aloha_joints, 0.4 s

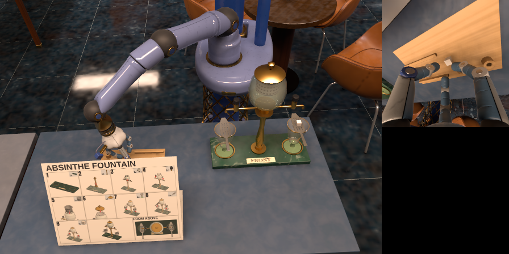R joints 32 72 -14 49 22 70 90, 543 -334 59, -5 20 -98, -74 -67 -10, 28, tips 0 -22 146, 19 11 146, -19 11 146. Torso joints 588. Base. Camera 1267 106 1065, -66 -15 -74, -17 98 -5
[0.559, 1.264, -0.248, 0.858, 0.392, 1.228, 1.568, 0.20, 0.000, -0.022, 0.146, 0.019, 0.011, 0.146, -0.019, 0.011, 0.146, 0.588, 0.000, 0.000, 0.000]

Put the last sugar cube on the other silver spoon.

[0.563, 1.280, -0.247, 0.852, 0.394, 1.215, 1.564, 0.20, 0.000, -0.022, 0.146, 0.019, 0.011, 0.146, -0.019, 0.010, 0.146, 0.588, 0.000, 0.000, 0.000]
